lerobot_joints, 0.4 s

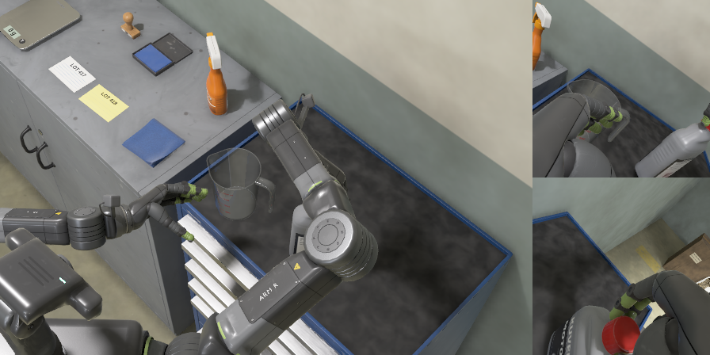R joints 143 49 -144 91 97 -111 139, 406 -466 241, -1 -2 -100, -46 -89 2, 29, tips 3 25 122, 24 66 125, 6 71 125, -10 42 56, -22 42 51. L joints 76 18 -83 116 23 -42 136, 380 -199 212, -16 -93 -34, -99 17 0, 96, tips 15 9 124, 21 -102 125, 4 -103 125, -13 -103 121, -28 -102 103. Torso joints 382. Camera -429 -344 1480, 58 0 -81, 1 -100 1
{"right_j1.pos": 142.8, "right_j2.pos": 49.3, "right_j3.pos": -144.3, "right_j4.pos": 91.3, "right_j5.pos": 96.6, "right_j6.pos": -111.0, "right_j7.pos": 138.6, "right_grip.pos": 30, "right_thumb_x.pos": 2.9, "right_thumb_y.pos": 25.0, "right_thumb_z.pos": 122.4, "right_index_x.pos": 24.1, "right_index_y.pos": 66.3, "right_index_z.pos": 125.3, "right_middle_x.pos": 6.5, "right_middle_y.pos": 71.0, "right_middle_z.pos": 125.1, "right_ring_x.pos": -9.7, "right_ring_y.pos": 42.5, "right_ring_z.pos": 56.0, "right_little_x.pos": -21.9, "right_little_y.pos": 41.5, "right_little_z.pos": 51.3, "left_j1.pos": 75.7, "left_j2.pos": 18.3, "left_j3.pos": -82.9, "left_j4.pos": 115.9, "left_j5.pos": 23.2, "left_j6.pos": -41.9, "left_j7.pos": 135.6, "left_grip.pos": 100, "left_thumb_x.pos": 15.0, "left_thumb_y.pos": 9.0, "left_thumb_z.pos": 123.9, "left_index_x.pos": 21.2, "left_index_y.pos": -102.2, "left_index_z.pos": 125.4, "left_middle_x.pos": 4.2, "left_middle_y.pos": -102.9, "left_middle_z.pos": 125.3, "left_ring_x.pos": -12.7, "left_ring_y.pos": -102.6, "left_ring_z.pos": 121.3, "left_little_x.pos": -27.6, "left_little_y.pos": -101.7, "left_little_z.pos": 103.4, "t1.pos": 382.1}

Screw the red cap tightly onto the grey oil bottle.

{"right_j1.pos": 141.0, "right_j2.pos": 54.6, "right_j3.pos": -139.0, "right_j4.pos": 91.6, "right_j5.pos": 84.8, "right_j6.pos": -108.3, "right_j7.pos": 123.0, "right_grip.pos": 14, "right_thumb_x.pos": 13.4, "right_thumb_y.pos": 61.5, "right_thumb_z.pos": 107.9, "right_index_x.pos": 20.9, "right_index_y.pos": 47.2, "right_index_z.pos": 118.6, "right_middle_x.pos": 5.3, "right_middle_y.pos": 50.7, "right_middle_z.pos": 117.3, "right_ring_x.pos": -9.8, "right_ring_y.pos": 42.3, "right_ring_z.pos": 56.0, "right_little_x.pos": -21.3, "right_little_y.pos": 40.8, "right_little_z.pos": 52.1, "left_j1.pos": 75.5, "left_j2.pos": 18.4, "left_j3.pos": -83.0, "left_j4.pos": 116.0, "left_j5.pos": 23.0, "left_j6.pos": -41.8, "left_j7.pos": 135.6, "left_grip.pos": 100, "left_thumb_x.pos": 15.0, "left_thumb_y.pos": 8.9, "left_thumb_z.pos": 124.0, "left_index_x.pos": 21.2, "left_index_y.pos": -101.6, "left_index_z.pos": 125.2, "left_middle_x.pos": 4.2, "left_middle_y.pos": -103.3, "left_middle_z.pos": 125.2, "left_ring_x.pos": -12.8, "left_ring_y.pos": -102.5, "left_ring_z.pos": 121.3, "left_little_x.pos": -28.2, "left_little_y.pos": -102.1, "left_little_z.pos": 103.9, "t1.pos": 383.1}
